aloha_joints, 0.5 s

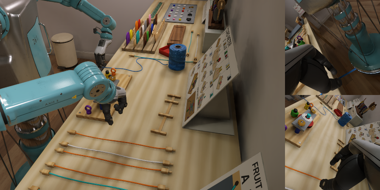R joints -4 81 1 119 96 -53 -30, 390 -340 152, 0 0 -100, 62 79 0, 25, tips 15 19 124, 15 75 125, 7 43 74. L joints 62 59 -86 97 109 -64 -92, 356 249 17, 0 0 -100, 45 89 0, 4, tips 15 -33 124, 16 -61 125, 7 -43 74. Torso joints 325. Base. Camera 376 -909 643, 14 79 -59, 98 -18 -1
[1.088, 1.034, -1.493, 1.701, 1.904, -1.113, -1.612, 0.04, 0.015, -0.033, 0.124, 0.016, -0.061, 0.125, 0.007, -0.043, 0.074, -0.067, 1.410, 0.016, 2.069, 1.668, -0.925, -0.530, 0.26, 0.015, 0.019, 0.124, 0.015, 0.075, 0.125, 0.007, 0.043, 0.074, 0.325, 0.000, 0.000, 0.000]

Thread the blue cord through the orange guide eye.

[1.077, 1.009, -1.495, 1.663, 1.902, -1.129, -1.656, 0.04, 0.015, -0.032, 0.125, 0.015, -0.061, 0.126, 0.007, -0.043, 0.074, -0.068, 1.410, 0.017, 2.069, 1.668, -0.925, -0.530, 0.26, 0.015, 0.019, 0.124, 0.015, 0.074, 0.125, 0.007, 0.043, 0.074, 0.325, 0.000, 0.000, 0.000]
